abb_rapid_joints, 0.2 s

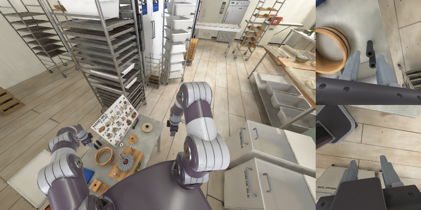R joints 19 1 54 104 3 21 -86, 332 -277 283, 1 2 -100, 90 -44 0, 50. L joints 16 74 22 38 1 46 -92, 562 335 123, -1 -1 -100, 97 25 -1, 36. Torso joints 900. Base. Camera 18 -31 976, 63 -27 -73, -39 -92 0
T_ROB_R: MoveAbsJ [19.0,0.9,53.6,104.1,3.0,21.4,-85.6], vmax, fine, tool0;
T_ROB_R: g_MoveTo 50.3;
T_ROB_L: MoveAbsJ [16.4,74.5,22.2,37.8,0.6,46.2,-92.5], vmax, fine, tool0;
T_ROB_L: g_MoveTo 35.7;
Set_torso [899.6];
Set_base [0.0,0.0,0.0];

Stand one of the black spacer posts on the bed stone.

T_ROB_R: MoveAbsJ [18.8,1.2,53.2,103.9,1.1,21.6,-83.8], vmax, fine, tool0;
T_ROB_L: MoveAbsJ [16.3,74.5,22.4,37.7,0.5,45.5,-92.4], vmax, fine, tool0;
